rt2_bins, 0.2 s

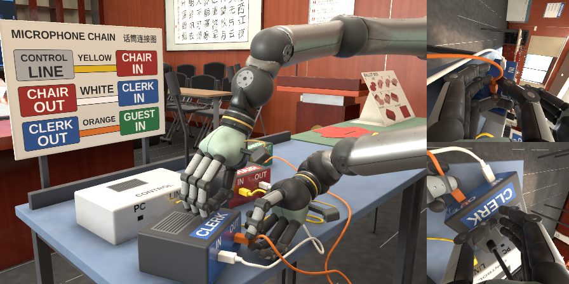R 814 -39 876, 46 19 -87, 79 37 49, 3, tips 0 -10 144, 23 10 147, 0 10 147, -23 10 147. L 735 2 830, 84 43 -31, 28 14 95, 5, tips 0 6 143, 23 -23 147, 0 -17 147, -23 19 112. Base. Camera 977 560 1135, -28 -93 -22, -96 29 0

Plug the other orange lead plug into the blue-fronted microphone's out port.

0 128 128 128 128 128 128 218 128 128 128 128 128 128 128 128 128 128 128 128 129 127 127 128 128 128 255 128 128 128 128 128 128 128 128 128 128 128 128 128 128 128
